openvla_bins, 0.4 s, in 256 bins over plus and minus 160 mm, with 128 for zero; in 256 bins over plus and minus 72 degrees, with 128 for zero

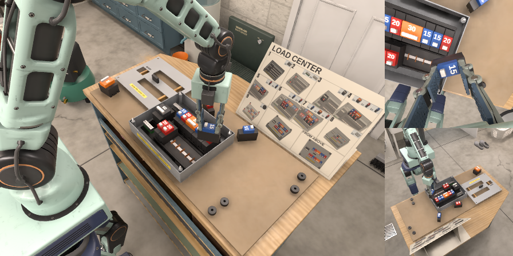R 51 -10 795, 1 66 75, 97 19 -18, 37. Base. Camera 774, -1 -66 -75

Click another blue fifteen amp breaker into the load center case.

63 107 149 128 80 74 46 128 128 128
